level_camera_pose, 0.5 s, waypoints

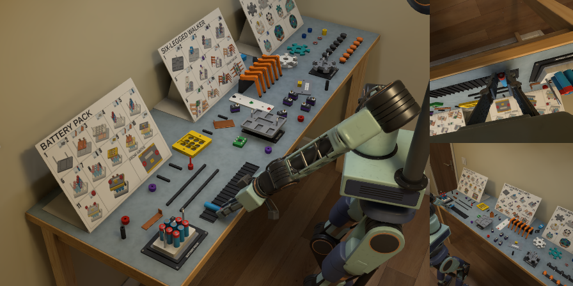R 39 1149 1154, -53 79 32, -52 0 -86, 21. Base. Camera 1173, 0 61 79, 100 -1 0
R510787539447579532448500414021 B500500500

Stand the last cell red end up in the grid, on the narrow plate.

R510787539447579532448500414000
